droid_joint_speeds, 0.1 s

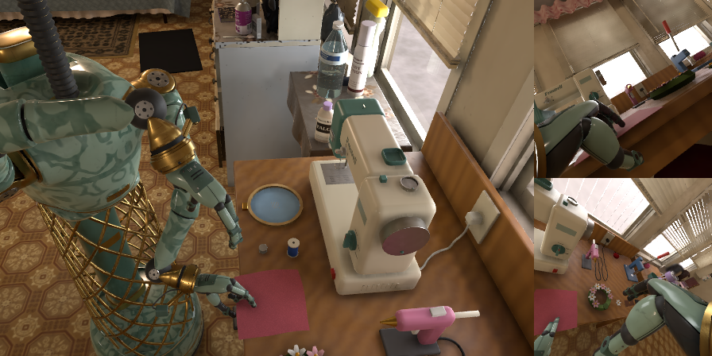R joints 143 6 60 74 114 69 -120, 455 -13 314, 0 0 -100, 100 0 0, 81, tips 13 -10 103, 18 89 104, 3 90 105. L joints 70 -20 36 62 30 100 -20, 469 27 -10, 70 17 -70, -54 -52 -66, 30, tips 13 -11 105, 12 -69 105, 5 -37 63. Torso joints 610. Camera 767 -274 808, -44 56 -70, 77 64 2

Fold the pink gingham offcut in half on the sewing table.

[0.00, -0.01, 0.01, -0.02, 0.01, 0.02, -0.02, 0.00, 0.000, 0.000, 0.000, 0.000, 0.000, 0.000, 0.000, 0.000, 0.000, -0.14, 0.13, 0.38, 0.07, -0.41, 0.22, -0.21, 0.65, 0.000, 0.000, 0.000, 0.000, 0.000, 0.000, 0.000, 0.000, 0.000, -0.005]
